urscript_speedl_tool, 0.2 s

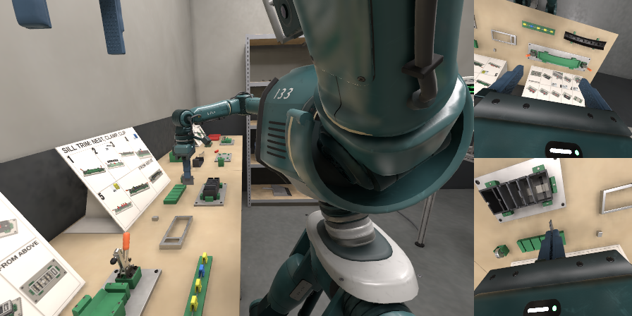R -191 276 780, -1 100 0, -3 0 -100, 2. L -160 -70 261, 0 100 0, -2 0 -100, 110. Base. Camera 386, -1 27 96, 100 2 0

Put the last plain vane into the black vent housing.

speedl(in_tool([0.146, -0.010, -0.010, -0.02, 0.01, 0.01]), a=5) # right
rq_move(247) # right
speedl(in_tool([0.000, 0.000, 0.000, 0.00, 0.00, 0.00]), a=5) # left
rq_move(0) # left
set_base([0.000, 0.000, 0.00])
